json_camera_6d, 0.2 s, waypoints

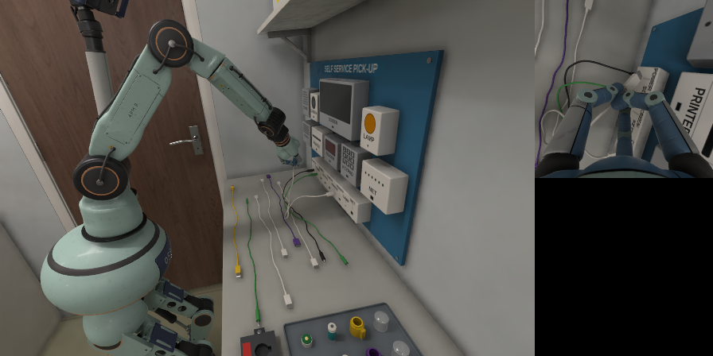R 117 -64 991, 41 47 79, 89 -40 -22, 4, tips 0 -9 147, -10 -5 126, -7 6 147. Base. Camera 539, -9 -90 -42
{"arm": {"position": [0.117, -0.064, 0.991], "rotation": [-0.212, -0.788, 0.578, 0.888, -0.402, -0.222], "gripper": 0.004, "thumb": [0.000, -0.009, 0.147], "index": [-0.010, -0.005, 0.126], "middle": [-0.007, 0.006, 0.147]}, "base": [0.000, 0.000, 0.000]}

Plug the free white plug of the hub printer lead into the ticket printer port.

{"arm": {"position": [0.111, -0.075, 0.988], "rotation": [-0.102, -0.807, 0.581, 0.867, -0.359, -0.347], "gripper": 0.000, "thumb": [0.000, -0.004, 0.145], "index": [-0.010, -0.005, 0.126], "middle": [-0.002, 0.000, 0.143]}, "base": [0.000, 0.000, 0.000]}
